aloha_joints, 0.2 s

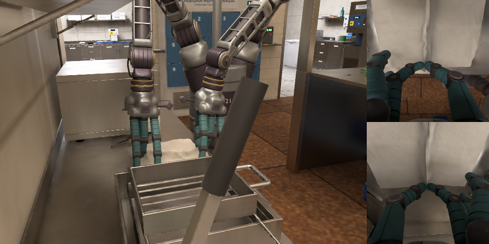R joints 26 36 -9 104 -33 26 -8, 595 -567 60, 7 -9 -99, 100 5 7, 0, tips 0 -19 233, 37 124 232, 0 8 235, -37 124 232. L joints -20 68 21 89 -45 38 70, 586 -323 54, -2 -21 -98, -100 -3 2, 0, tips 0 3 229, 37 -124 232, 0 -24 232, -37 -131 230. Torso joints 232. Camera 1651 -697 525, -91 26 -32, 28 96 -1
[-0.356, 1.189, 0.360, 1.558, -0.778, 0.657, 1.222, 0.00, 0.000, 0.003, 0.229, 0.037, -0.124, 0.232, 0.000, -0.024, 0.232, -0.037, -0.131, 0.230, 0.448, 0.629, -0.150, 1.815, -0.568, 0.462, -0.133, 0.00, 0.000, -0.019, 0.233, 0.037, 0.124, 0.232, 0.000, 0.008, 0.235, -0.037, 0.124, 0.232, 0.232]

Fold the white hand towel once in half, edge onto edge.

[-0.360, 1.147, 0.360, 1.584, -0.804, 0.632, 1.226, 0.00, 0.000, -0.004, 0.226, 0.037, -0.123, 0.233, 0.000, -0.015, 0.229, -0.037, -0.125, 0.233, 0.396, 0.624, -0.169, 1.776, -0.566, 0.523, -0.087, 0.00, 0.000, 0.001, 0.224, 0.037, 0.124, 0.232, 0.000, -0.022, 0.220, -0.037, 0.125, 0.232, 0.233]
